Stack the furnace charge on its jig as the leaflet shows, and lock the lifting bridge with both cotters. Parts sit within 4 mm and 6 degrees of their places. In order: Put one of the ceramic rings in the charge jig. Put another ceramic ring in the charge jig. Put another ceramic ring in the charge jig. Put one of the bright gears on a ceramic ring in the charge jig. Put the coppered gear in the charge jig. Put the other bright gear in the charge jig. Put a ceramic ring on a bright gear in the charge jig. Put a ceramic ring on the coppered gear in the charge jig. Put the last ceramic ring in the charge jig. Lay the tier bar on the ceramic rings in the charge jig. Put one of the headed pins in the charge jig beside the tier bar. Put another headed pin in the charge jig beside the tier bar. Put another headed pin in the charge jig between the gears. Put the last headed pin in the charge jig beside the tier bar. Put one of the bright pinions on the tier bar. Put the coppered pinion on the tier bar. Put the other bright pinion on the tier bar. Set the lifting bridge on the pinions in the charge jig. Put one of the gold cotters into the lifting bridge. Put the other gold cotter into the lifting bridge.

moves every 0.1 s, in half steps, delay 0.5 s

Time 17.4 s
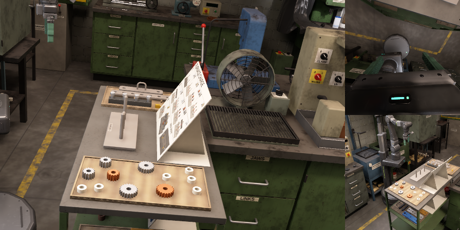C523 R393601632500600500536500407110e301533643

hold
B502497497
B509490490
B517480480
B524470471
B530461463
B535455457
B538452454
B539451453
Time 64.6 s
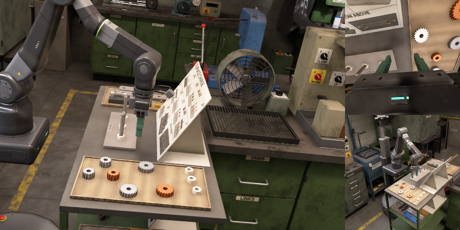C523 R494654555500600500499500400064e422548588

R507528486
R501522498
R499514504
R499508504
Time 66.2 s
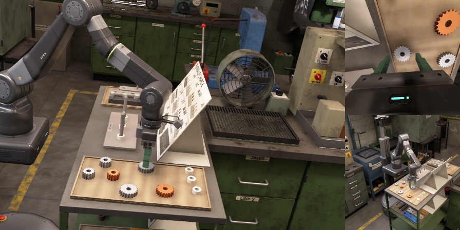C523 R501669540500600500496500400072e434558579

R497508501
R499516502
R499520502
R497520501
R498516499
R497510501
R499506502
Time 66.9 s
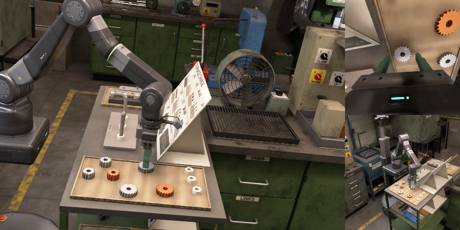C523 R501670540500600500496500400072e435559579

hold
hold
R497498503500500500473
hold
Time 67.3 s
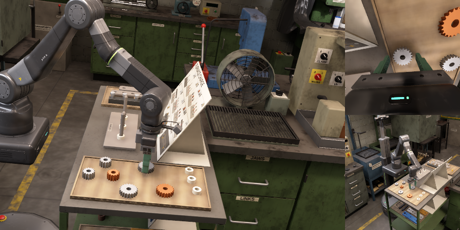C523 R501675540500600500496500400072e437561578

hold
hold
hold
hold
hold
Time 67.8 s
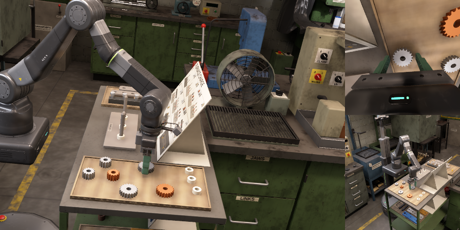C523 R501675540500600500496500400072e437561578

hold
R497492501
R497486501
R497474501
R499464504
R496450511
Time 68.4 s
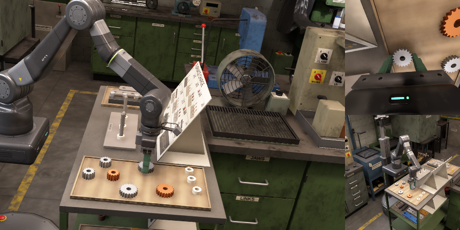C523 R501675540500600500496500400055e437561578

R492440523
R485436535500498500500
R478436547
R472434558500498500500
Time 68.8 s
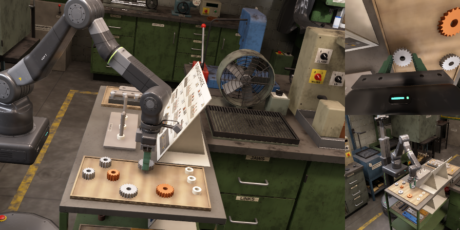C523 R501671540500600500496500400055e435559579

R468434569
R469438572500498500500
R470444574500496500500
R469452578
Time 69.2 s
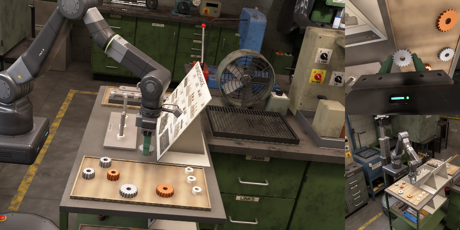C523 R499658547500600500497500400055e427552584

R465462583502498501500
R465474589502498501500
R465484594500496500500
R467492594
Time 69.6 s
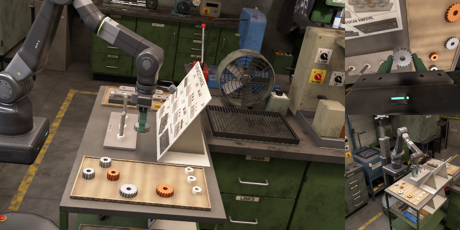C523 R492645563500600499499499400055e415544593

R468496593
R469498595502498501500
R470498598502496501500
R471498596
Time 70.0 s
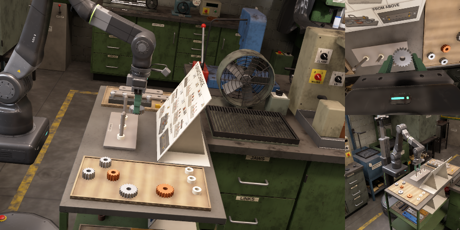C523 R485639582500600499501499400055e404539600

R472496592
R475498585502498501500
R479502575
R483508558501498498500
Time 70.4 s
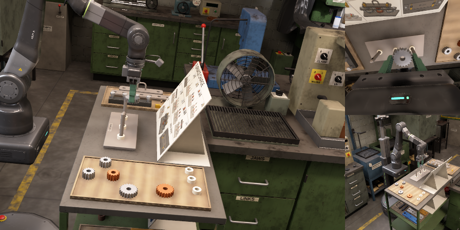C523 R479639603500600500503500400055e397536606

R487514540
R492518521
R497516509
R497510501
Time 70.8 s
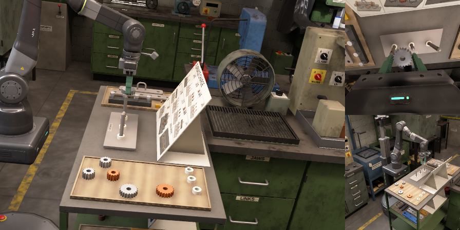C523 R473639622500600500504500400055e393536610

R498506499
hold
hold
hold
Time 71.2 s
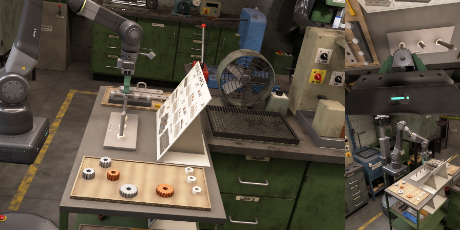C523 R472643628501600500505500400055e394536613

hold
hold
R499498497
R500498496
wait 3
R498500499
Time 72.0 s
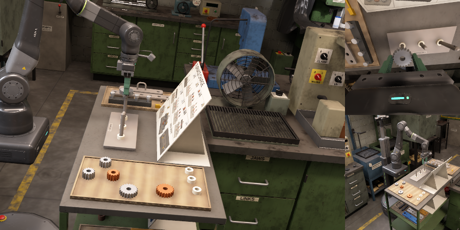C523 R472644628501600500505500400055e395536613

R497500501
R497504501
R497508501
R497512501
R497514501
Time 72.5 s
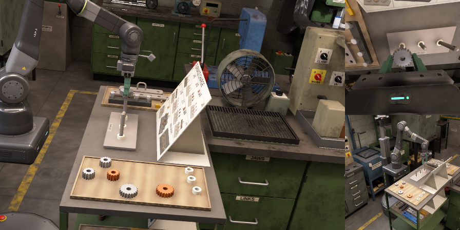C523 R472645627501600500505500400055e395536613

R500516500
R500518500
R498524499
R498530499
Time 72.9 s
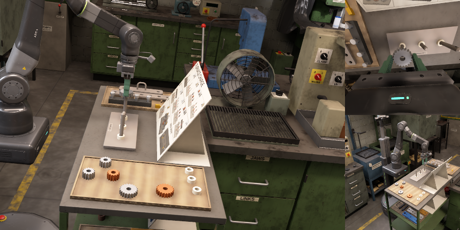C523 R472647628500600500505500400055e396537613

R498532499
R501534498
R499536497
R499538497
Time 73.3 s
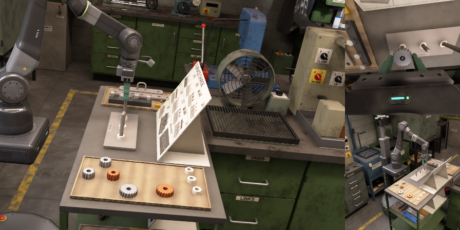C523 R472652628501600500505500400055e398538614

R501536498
R502532501
R500526500500500500500
R501522498
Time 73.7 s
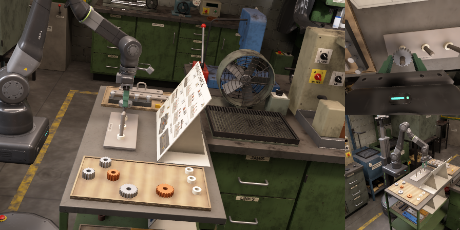C523 R472660628500600500505500400055e403539616

R501514498
R500506500
hold
hold
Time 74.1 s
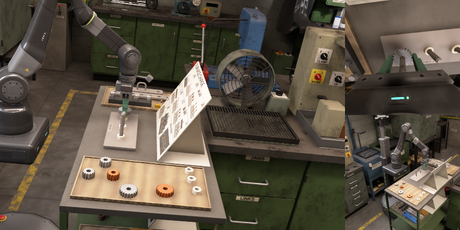C523 R472667628500600500505500400055e408542619

hold
R500498500
R500500500500500500516
hold
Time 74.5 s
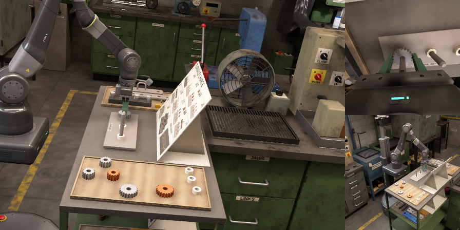C523 R472670628500600500505500400055e410543619

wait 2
R501500498
hold
R498498499
R496492499
R496482499
R496468500
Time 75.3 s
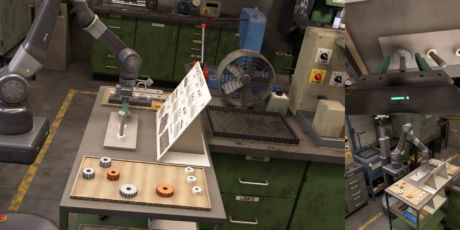C523 R472670628500600500505500400071e410543620

R497456501
R500440500
R503428499
R503424491
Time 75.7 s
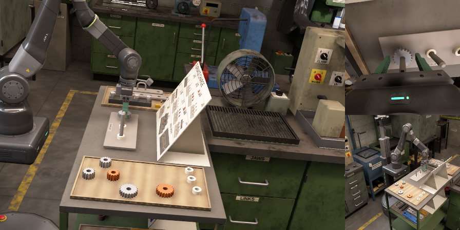C523 R472668628500600500505500400071e409542619

R503428482
R501440481
R502456484
R501474485
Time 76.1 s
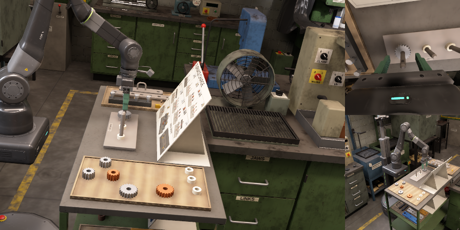C523 R473656628500600500505500400071e402539616

R502486488
R501494492
hold
hold
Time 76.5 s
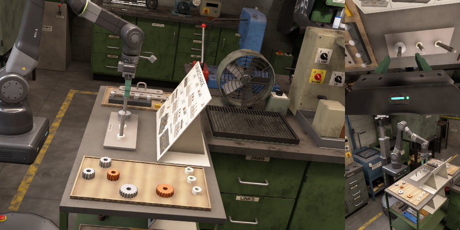C523 R473643625500600500505500400071e395536612

hold
R501498492
R504498482
R511500466500502500500
